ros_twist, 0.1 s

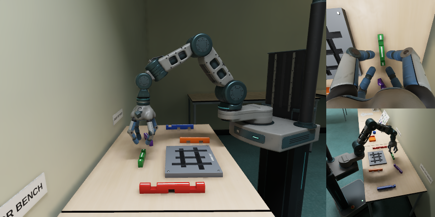R 640 -116 104, 5 -1 -100, 24 -97 2, 50, tips 0 -34 157, 34 0 157, 0 34 157, -34 0 157. Base. Camera 896 685 409, -40 -89 -20, -91 41 -3

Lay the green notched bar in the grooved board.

twist: {linear: {x: 0.031, y: -0.004, z: -0.100}, angular: {x: 0.00, y: 0.14, z: 0.22}}
gripper: {position: 0.050}
thumb: {thumb_x: 0.000, thumb_y: 0.000, thumb_z: 0.000}
index: {index_x: 0.000, index_y: 0.000, index_z: 0.000}
middle: {middle_x: 0.000, middle_y: 0.000, middle_z: 0.000}
ring: {ring_x: 0.000, ring_y: 0.000, ring_z: 0.000}
cmd_vel: {linear: {x: 0.000, y: 0.000}, angular: {z: 0.00}}
